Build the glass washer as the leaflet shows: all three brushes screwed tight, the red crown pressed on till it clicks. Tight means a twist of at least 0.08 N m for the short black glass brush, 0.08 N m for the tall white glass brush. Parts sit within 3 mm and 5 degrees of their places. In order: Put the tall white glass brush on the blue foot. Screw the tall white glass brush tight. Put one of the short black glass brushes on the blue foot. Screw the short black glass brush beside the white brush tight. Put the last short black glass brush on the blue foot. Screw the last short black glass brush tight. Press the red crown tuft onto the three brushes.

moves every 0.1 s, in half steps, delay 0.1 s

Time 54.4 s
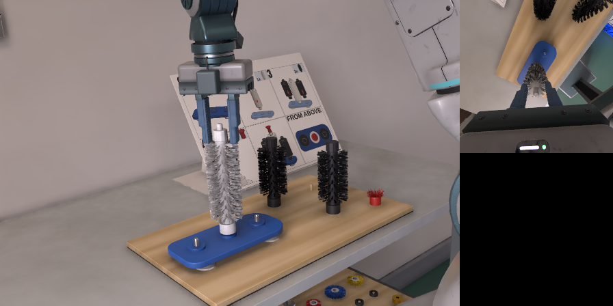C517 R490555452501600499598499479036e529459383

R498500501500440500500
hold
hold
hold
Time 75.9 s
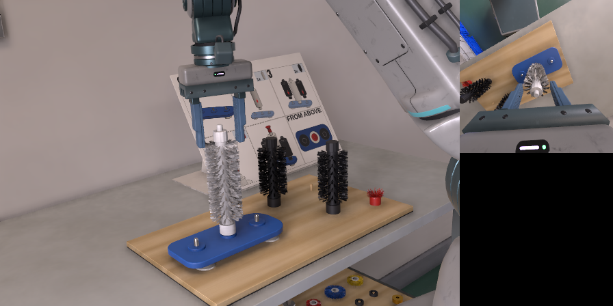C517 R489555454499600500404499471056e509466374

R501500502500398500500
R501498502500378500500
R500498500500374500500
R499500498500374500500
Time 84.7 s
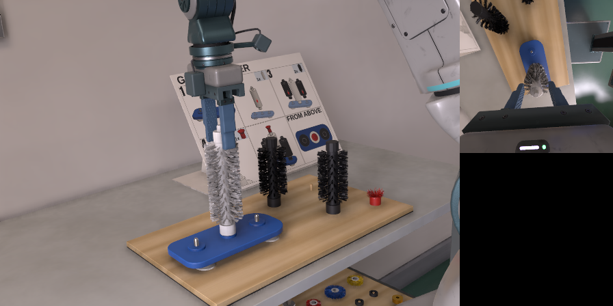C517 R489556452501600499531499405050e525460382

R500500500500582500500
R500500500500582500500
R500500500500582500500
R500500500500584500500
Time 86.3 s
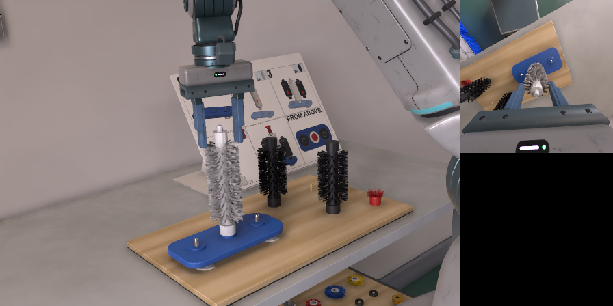C517 R489556454499600500404499472050e510466374

R500500500
hold
R500500500500500500514
R500500500500500500506
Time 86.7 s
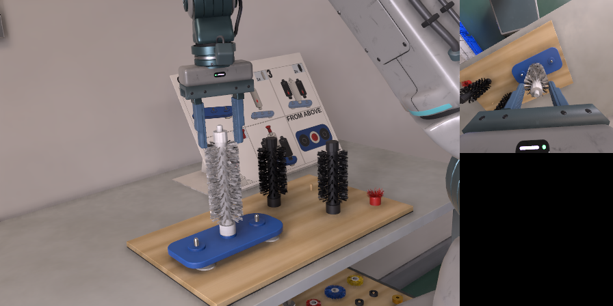C517 R489556454499600500404499472052e510466374

R500500500500500500494
hold
hold
hold
R500500500500488500500
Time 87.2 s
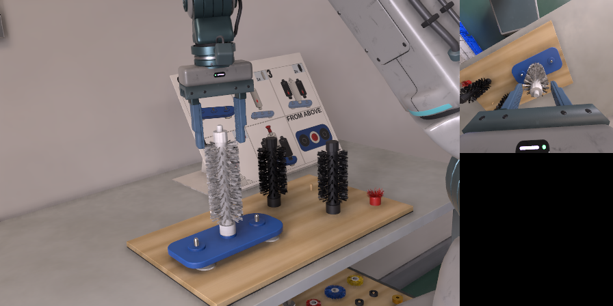C517 R489556454499600500404499472058e509466374

R502500499500444500500
R502500501500400500500
R503498503500380500500
R501498502500376500500
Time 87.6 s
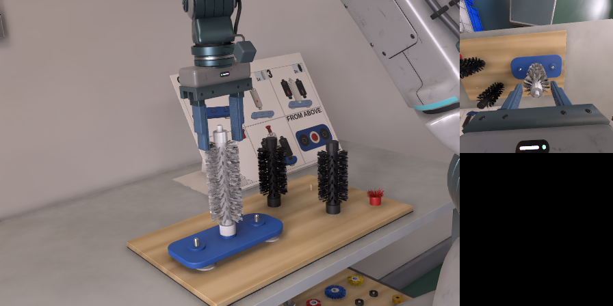C517 R489556454499600500428499431058e513465375

R500500500500374500500
R500500500500374500500
R500500500500374500500
R500500500500374500500
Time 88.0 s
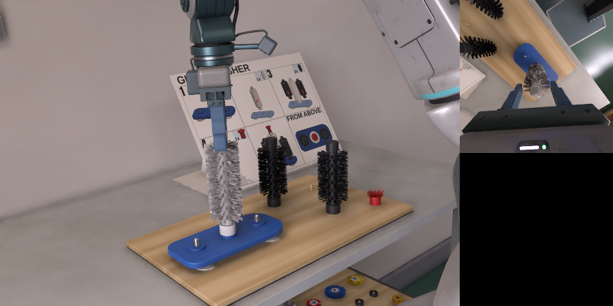C517 R489556453500600499521499402058e522461380

R502500501500374500500
R502498501500374500500
R500500500500374500500
R500500500500374500500
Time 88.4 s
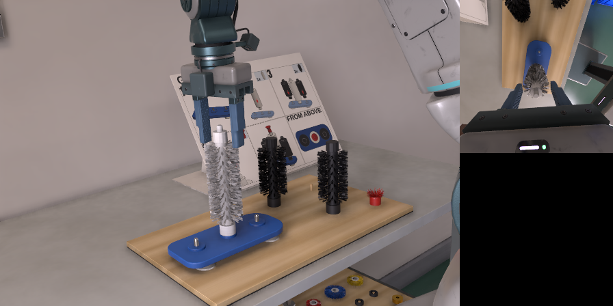C517 R490556452501600499590499457058e527459383

R500500500500374500500
R500500500500374500500
R500500500499374498500
R500498500499374498500
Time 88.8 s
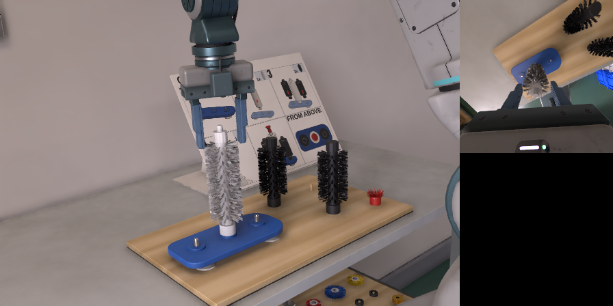C517 R491556452501600500594499534058e531459385

R500498500500374500500
R500500500500374500500
R500500500500374500500
R498500501500386500500
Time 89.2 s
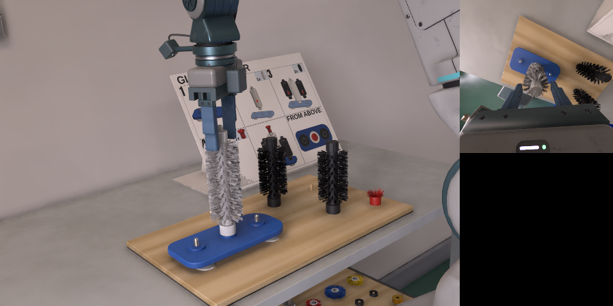C517 R491556454501600501520498598058e535458388

R500500500500430500500
R500500500500474500500
R499500498
hold
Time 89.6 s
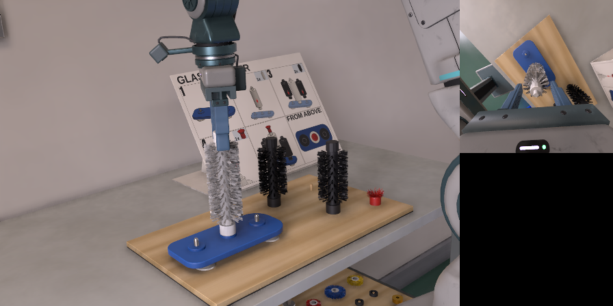C517 R491556454500600502489499599058e536458389

hold
hold
R500500500500500500494
hold
R500500500500500500494
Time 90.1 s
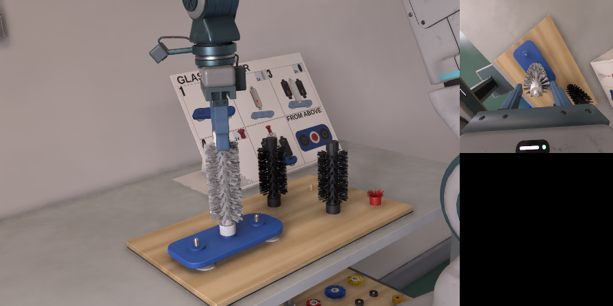C517 R491556454500600502489498599054e536458389

hold
R500500500500500500494
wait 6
R500500500500500500514
R500500500500500500506
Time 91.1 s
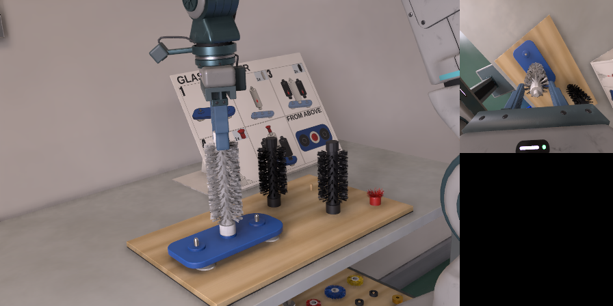C517 R491556454500600502489498599055e536458389

hold
hold
hold
hold
R500500500500490500500
